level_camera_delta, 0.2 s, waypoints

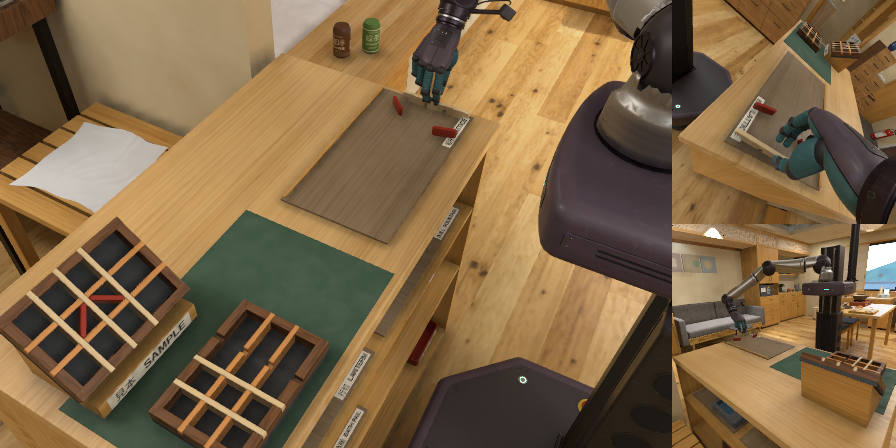R 214 764 1094, -1 100 0, -52 0 -85, 20, tips 15 30 125, 24 65 125, 6 65 125, -10 40 66, -21 39 59. Base. Camera 810, 0 73 69, 100 0 0

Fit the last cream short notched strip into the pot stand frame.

R500502501500500500501t500500500i500500500m500500500r500500500l500500499 B500500500
